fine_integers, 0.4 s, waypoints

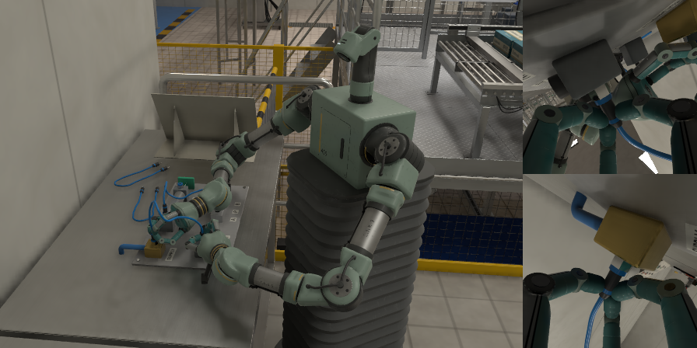R 626 -112 79, 95 26 -20, -26 97 3, 7, tips 0 -14 133, 3 8 132, -8 7 131. L 488 -57 75, 0 -98 -21, 100 1 -4, 7, tips 0 15 131, 2 -8 130, -9 -8 130. Base. Camera 839 1136 912, -37 -81 -46, -91 41 0
62550,-11221,7867,-2079,17652,2125,651,0,-1414,13282,304,811,13156,-800,747,13127,48798,-5693,7534,13391,13940,-11259,743,0,1451,13106,229,-804,13035,-936,-795,12992,0,0,0

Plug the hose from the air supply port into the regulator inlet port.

62596,-11212,7999,-2072,17738,2176,1879,0,1087,11189,-1948,-1156,10046,1737,-1019,10215,48778,-5736,7804,13389,14006,-11304,1231,0,-775,11335,-1689,968,10308,1339,776,10473,-2,2,5
